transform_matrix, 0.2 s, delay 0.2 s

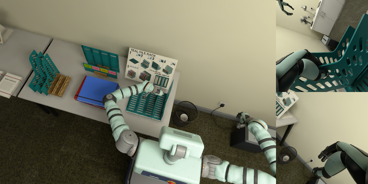R 394 -420 384, 0 0 -100, 100 0 0, 27, tips 12 20 105, 18 59 105, 3 59 105. L 525 109 191, 34 -6 -94, 2 100 -6, 0, tips 12 -33 104, 16 -43 106, 4 -44 104. Base. Camera -140 175 1523, 43 7 -90, 26 -96 5
right matrix: 0.000 1.000 0.001 0.394 1.000 0.000 -0.001 -0.420 -0.001 0.001 -1.000 0.384; gripper: 0.027; thumb: 0.012 0.020 0.105; index: 0.018 0.059 0.105; middle: 0.003 0.059 0.105
left matrix: -0.939 0.017 0.344 0.525 -0.004 0.998 -0.060 0.109 -0.345 -0.058 -0.937 0.191; gripper: 0.000; thumb: 0.012 -0.033 0.104; index: 0.016 -0.043 0.106; middle: 0.004 -0.044 0.104
base: 0.000 0.000 0.000

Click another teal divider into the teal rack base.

right thumb: 0.012 0.019 0.105; index: 0.018 0.059 0.106; middle: 0.004 0.059 0.106
left matrix: -0.939 0.016 0.345 0.526 -0.005 0.998 -0.060 0.109 -0.345 -0.058 -0.937 0.182; thumb: 0.015 -0.053 0.096; index: 0.016 -0.029 0.100; middle: 0.004 -0.039 0.101
